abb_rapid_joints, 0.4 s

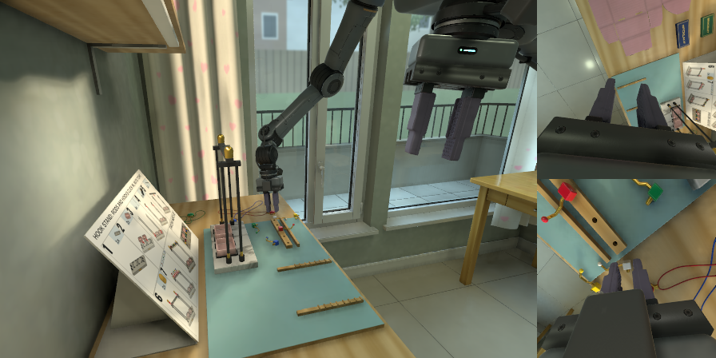R joints 5 29 -9 43 -49 -32 -14, 309 -413 52, -2 18 -98, 79 -59 -13, 21. L joints -17 -1 1 133 -3 -107 -123, 343 245 404, 16 0 -99, 81 -57 13, 34. Torso joints 770. Base. Camera 654 490 472, -33 -90 -30, -94 35 -2
T_ROB_R: MoveAbsJ [5.0,28.5,-9.3,42.9,-48.7,-32.1,-13.7], vmax, fine, tool0;
T_ROB_R: g_MoveTo 20.7;
T_ROB_L: MoveAbsJ [-17.0,-1.1,0.8,133.0,-3.0,-106.8,-123.2], vmax, fine, tool0;
T_ROB_L: g_MoveTo 33.8;
Set_torso [770.0];
Set_base [0.0,0.0,0.0];

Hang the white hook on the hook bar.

T_ROB_R: MoveAbsJ [11.1,25.5,-12.2,28.8,-43.2,-27.6,-21.3], vmax, fine, tool0;
Set_base [0.0,-0.3,0.0];
